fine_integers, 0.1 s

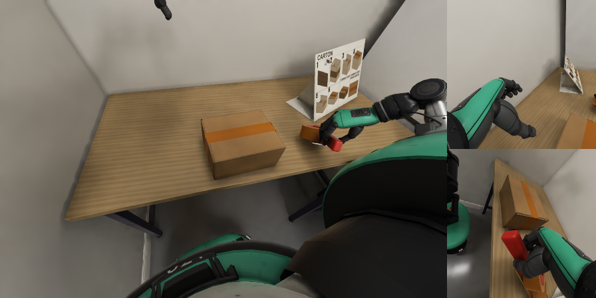R 269 -504 941, -1 0 -100, 67 74 -1, 15, tips 16 30 124, 22 60 126, 4 61 127, -12 62 121, -27 56 109. L 587 -117 1252, -6 -50 -86, -75 60 -29, 85, tips 15 3 124, 21 -97 125, 4 -97 125, -12 -97 122, -27 -96 106. Base. Camera 110 -31 1323, 54 -26 -80, -39 -92 3
26857,-50353,94063,-11295,-29280,86,1546,1642,3007,12400,2250,6026,12609,435,6082,12665,-1197,6165,12147,-2715,5611,10888,58706,-11678,125244,11257,-25647,6480,8496,1513,321,12435,2098,-9664,12531,371,-9686,12528,-1236,-9708,12160,-2722,-9611,10649,0,0,0

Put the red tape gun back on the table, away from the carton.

29395,-52447,98002,-11328,-29338,101,64,1798,7206,10202,1906,3257,11286,436,4757,11948,-1176,5784,11985,-2725,5535,10892,58710,-11623,125265,11255,-25645,6483,8464,1518,319,12438,2093,-9675,12530,372,-9703,12528,-1231,-9725,12158,-2754,-9786,10565,-1,3,0
